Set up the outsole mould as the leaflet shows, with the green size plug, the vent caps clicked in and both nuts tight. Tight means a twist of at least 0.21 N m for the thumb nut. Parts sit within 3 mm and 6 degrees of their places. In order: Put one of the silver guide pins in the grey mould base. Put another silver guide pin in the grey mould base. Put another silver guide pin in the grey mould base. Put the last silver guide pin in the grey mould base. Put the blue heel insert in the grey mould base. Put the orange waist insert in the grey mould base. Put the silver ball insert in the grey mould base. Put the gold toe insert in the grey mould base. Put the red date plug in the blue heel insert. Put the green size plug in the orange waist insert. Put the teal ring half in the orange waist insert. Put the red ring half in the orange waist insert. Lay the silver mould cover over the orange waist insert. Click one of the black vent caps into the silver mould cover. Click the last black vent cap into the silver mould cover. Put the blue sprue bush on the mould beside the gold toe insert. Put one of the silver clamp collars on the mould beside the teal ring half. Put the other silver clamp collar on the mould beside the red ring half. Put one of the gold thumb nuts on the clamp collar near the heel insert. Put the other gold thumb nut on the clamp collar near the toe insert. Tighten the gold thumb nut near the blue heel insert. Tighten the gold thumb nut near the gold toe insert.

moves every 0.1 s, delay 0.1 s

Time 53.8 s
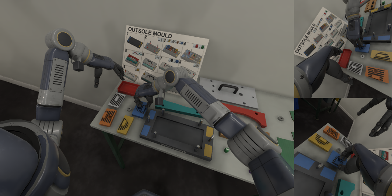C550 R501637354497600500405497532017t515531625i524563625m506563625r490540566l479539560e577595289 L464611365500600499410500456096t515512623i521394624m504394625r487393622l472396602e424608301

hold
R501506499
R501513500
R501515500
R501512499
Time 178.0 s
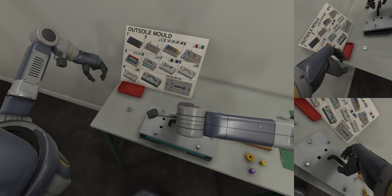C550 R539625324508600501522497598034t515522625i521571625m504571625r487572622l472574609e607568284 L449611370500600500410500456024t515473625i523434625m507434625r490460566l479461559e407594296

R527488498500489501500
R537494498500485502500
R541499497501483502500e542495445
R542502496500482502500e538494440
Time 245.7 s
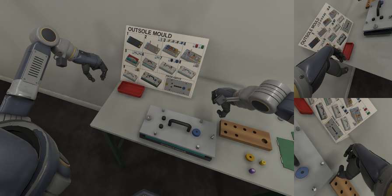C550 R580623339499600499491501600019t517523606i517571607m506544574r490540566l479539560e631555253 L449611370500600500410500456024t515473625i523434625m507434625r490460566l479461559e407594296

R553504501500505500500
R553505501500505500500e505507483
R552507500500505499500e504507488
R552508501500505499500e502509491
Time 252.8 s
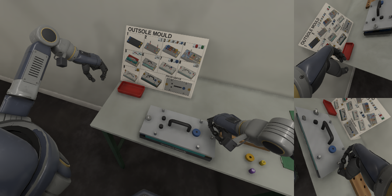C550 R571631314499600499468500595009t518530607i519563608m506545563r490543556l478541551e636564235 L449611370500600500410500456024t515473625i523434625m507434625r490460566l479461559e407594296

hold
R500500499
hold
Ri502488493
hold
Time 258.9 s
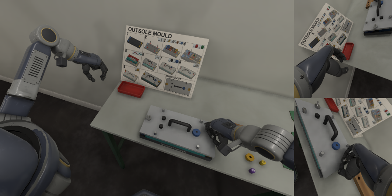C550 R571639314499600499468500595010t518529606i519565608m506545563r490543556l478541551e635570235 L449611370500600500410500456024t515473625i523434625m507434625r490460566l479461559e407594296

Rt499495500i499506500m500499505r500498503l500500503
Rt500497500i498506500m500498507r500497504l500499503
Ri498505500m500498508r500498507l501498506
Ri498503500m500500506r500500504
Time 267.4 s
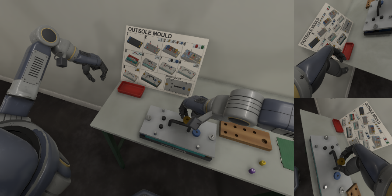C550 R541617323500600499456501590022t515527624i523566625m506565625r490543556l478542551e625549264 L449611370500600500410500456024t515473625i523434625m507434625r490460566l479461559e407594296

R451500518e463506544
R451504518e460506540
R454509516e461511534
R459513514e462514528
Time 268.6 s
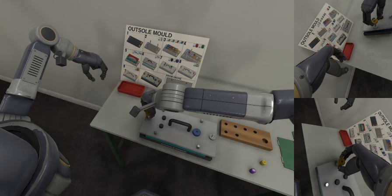C550 R507625335500600499456501590022t515528624i523566625m506565625r490543556l478542551e595557292 L449610370500600500410500456024t515473625i523434625m507434625r490460566l479461559e407593296

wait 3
R501502498
R502504497
R502504497
R502503498
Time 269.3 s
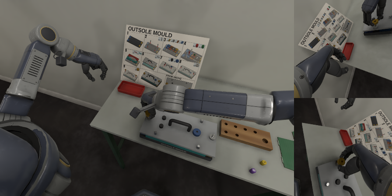C550 R508626335500600499456501590022t515528624i523566625m506565625r490543556l478542551e595558292 L449610370500600500410500456024t515473625i523434625m507434625r490460566l479461559e407593296

hold
R502500499
hold
R501500500
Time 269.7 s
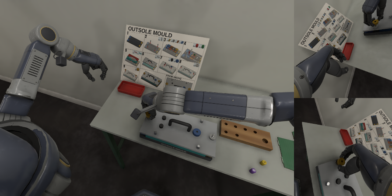C550 R508627335500600499456500590022t515528624i523566625m506565625r490543556l478542551e595558292 L449610370500600500410500456024t515473625i523434625m507434625r490460566l479461559e407593296

R499501500
R498500498
R500500497
R501499496
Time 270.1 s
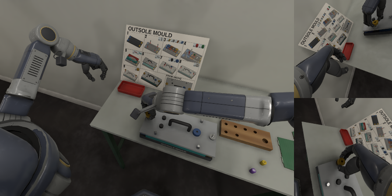C550 R508628335500600499456501590022t515528624i523566625m506565625r490543556l478542551e595559292 L449610370500600500410500456024t515473625i523434625m507434625r490460566l479461559e407593296

R502499497
R503500498
R502501499
R500502499
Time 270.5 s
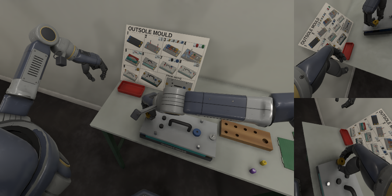C550 R508628334499600499456500590022t515528624i523566625m506565626r490543556l478542551e596559292 L449610370500600499410500456024t515473625i523434625m507434625r490460566l479461559e407593296

hold
hold
hold
R500502498
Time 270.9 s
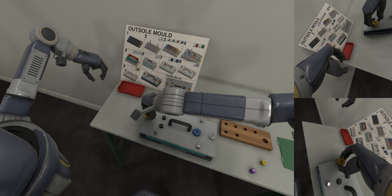C550 R508628335500600499456501590022t515528624i523566625m506565625r490543556l478542551e595559292 L449610370500600500410500456024t515473625i523434625m507434625r490460566l479461559e407593296

R500505498t500506499i500496499
R500504498t500502500i500499500m500498500
Rt500499500i500501500m500501500
Rt500498500i500502500m500502500
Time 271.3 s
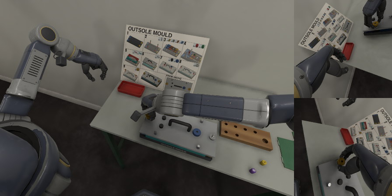C550 R508630335500600499456500590023t515527624i524566625m506565626r490543556l478542551e595561292 L449610370500600500410500456024t515473625i523434625m507434625r490460566l479461559e407593296

Rt500497500i500503500m500504500
Rt500496500i500504500m500504500
Rt500495500i500506500m500508500r500498504l500499504
Rt500496500i500504500m500505500l500499503
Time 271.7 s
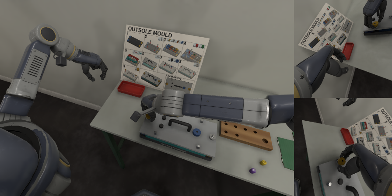C550 R508630334500600499456501590030t515524624i524570626m506569626r490543556l478542551e595561292 L449610370500600500410500456024t515473625i523434625m507434625r490460566l479461559e407593296

Rt500497500r500498507l501498506
Rr500500504l500499503
Rr500500504l500500503
Rl500500502
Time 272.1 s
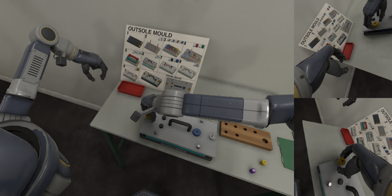C550 R508630334500600499456501590038t515520624i524574626m506574626r490541562l478540556e595561292 L449610370500600500410500456024t515473625i523434625m507434625r490460566l479461559e407593296

Rr500500502
Rr500500502
Rl501500501
R501498499r500499501
R501490499e501490500
R501480498
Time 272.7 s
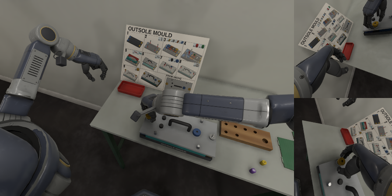C550 R508629334500600499456501590038t515520624i524574626m506574626r490541566l479540559e595561292 L449610370500600500410500456024t515473625i523434625m507434625r490460566l479461559e407593296

R500471498
R500466499
R501470500e502483498
R501479499e499486499
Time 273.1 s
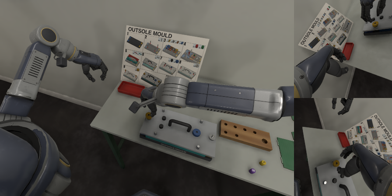C550 R508617335499600499456500590038t515520624i524574626m506574626r490540566l479540559e596554292 L449611370500600500410500456024t515473625i523434625m507434625r490460566l479461559e407594296

R500489498
R500496498
hold
hold
B500498501
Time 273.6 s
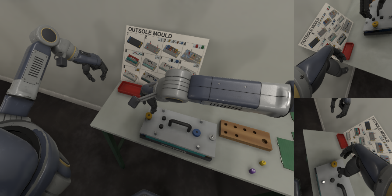C550 R508613334500600499456501590038t515520624i524574626m506574626r490540566l479540559e596550291 L449611370500600500410500456024t515473625i523434625m507434625r490460566l479461559e407594296

B499492505
B497482511
B495473516
R504498497 B494464521
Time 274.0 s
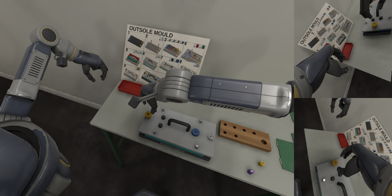C550 R508614334500600499456501590038t515520624i524574626m506574626r490540566l479540559e597550290 L450611370501600499410500456024t515473625i523434625m507434625r490460566l479461559e407593296

B494456526
B493450530
B492444533
B492439536
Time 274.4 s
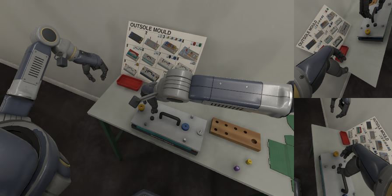C550 R508613334500600499456501590038t515520624i524574626m506574626r490540566l479540559e595550291 L450611370500600500410500456024t515473625i523434625m507434625r490460566l479461559e405594298

B492436538
B491434539
B491433540
B491433540
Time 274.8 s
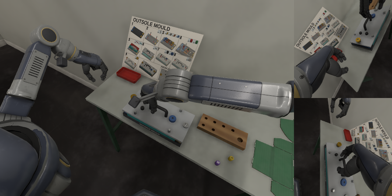C550 R508613335500600499456501590038t515520624i524574626m506574626r490540566l479540559e594550292 L450611370500600500410500456024t515473625i523434625m507434625r490460566l479461559e405594299

B491435539
B492438537
B492442534
B493447531
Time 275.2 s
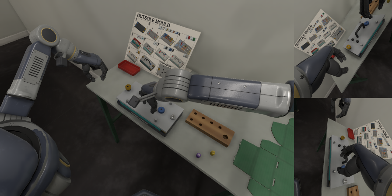C550 R508613335500600499456500590038t515520624i524574626m506574626r490540566l479540559e594551292 L449611371500600500410500456024t515473625i523434625m507434625r490460566l479461559e405594299

B494454527
B494462523
B495470518
B497479513
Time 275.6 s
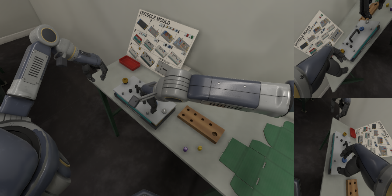C550 R507613335499600499456500590038t515520624i524574626m506574626r490540566l479540559e594551292 L449611371500600500410500456024t515473625i523434625m507434625r490460566l479461559e405594298

B498488507
hold
hold
hold
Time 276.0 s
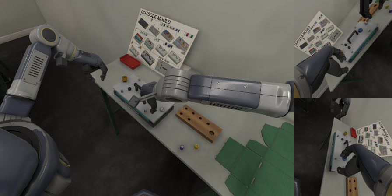C550 R508613335499600499456500590038t515520624i524574626m506574626r490540566l479540559e595551292 L449611371500600500410500456024t515473625i523434625m507434625r490460566l479461559e406594296

hold
hold
hold
hold
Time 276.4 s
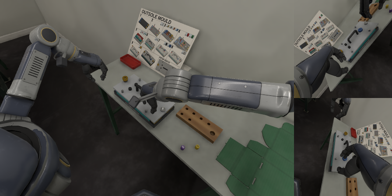C550 R508613334500600499456501590038t515520624i524574626m506574626r490540566l479540559e596550291 L449611370500600500410500456024t515473625i523434625m507434625r490460566l479461559e407594296

hold
R513502496500504500500
R528504492500508500500
R541504488500512501500e527499482
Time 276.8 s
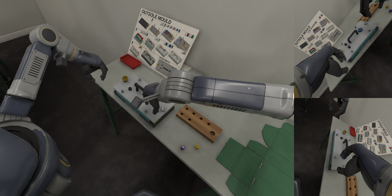C550 R512614334500600499460501592038t515520624i524574626m506574626r490540566l479540559e598551290 L449611370501600499410500456024t515473625i523434625m507434625r490460566l479461559e407593295

R549504486500515501500e533498476
R553503486501516500500e534498472
R553503487500516500500e533497469
R553502486500516500500e530498467
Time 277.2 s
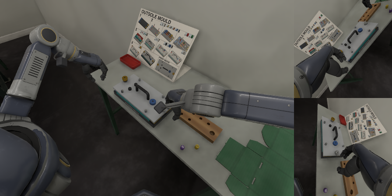C550 R533616329498600500481499598038t515520624i524574626m506574626r490540566l479540559e611550280 L449611370500600500410500456024t515473625i523434625m507434625r490460566l479461559e407594296

R553502485500516500500e529499464
R554503485500516500500e526498462
R554503485500516500500e525498459
R554503485500516500500e521499458
